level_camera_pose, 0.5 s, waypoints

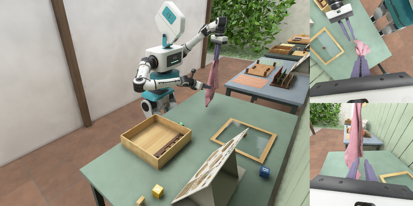R 390 562 1263, 79 39 48, 52 0 -86, 24. L 452 374 1347, 0 100 0, -36 0 93, 3. Base. Camera 801, -1 48 88, 100 3 0
R597640566579539548552500414024 L613593587500600500464500593003 B500500500

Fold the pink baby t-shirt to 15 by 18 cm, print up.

R600640567581538545548500412024 L613593587500600500452500588001
